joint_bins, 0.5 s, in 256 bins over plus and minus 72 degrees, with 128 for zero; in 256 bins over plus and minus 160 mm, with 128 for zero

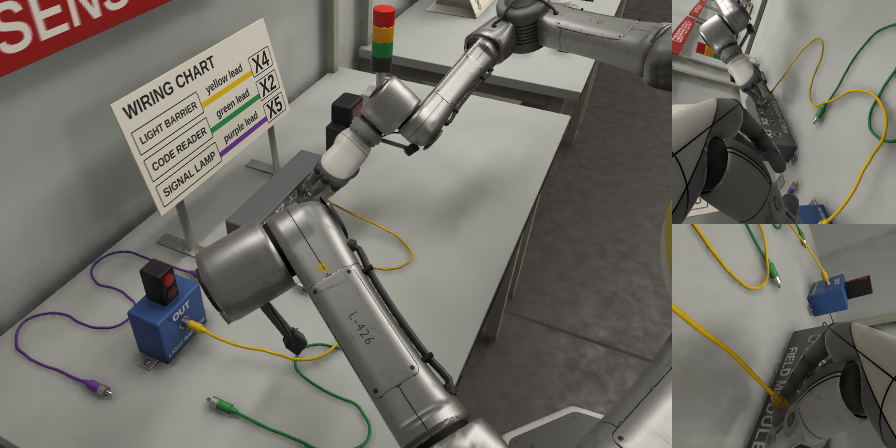R joints 77 49 -90 103 45 -29 4, 720 -47 49, 54 -7 -84, 12 99 0, 1, tips 18 40 122, 19 65 123, 7 49 67, -11 47 60. L joints 42 74 -26 107 105 -63 -71, 657 342 161, 52 -5 -85, 9 100 -1, 12, tips 16 -31 122, 18 -71 124, 7 -47 80, -11 -43 71. Torso joints 681. Camera 336 808 731, 30 -72 -62, -93 -38 0

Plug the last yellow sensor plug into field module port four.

128 127 128 127 128 128 128 0 129 136 124 130 121 124 128 128 128 128 128 128 128 128 128 128 128 128 128 30 128 128 128 128 128 128 128 128 128 128 128 128 128
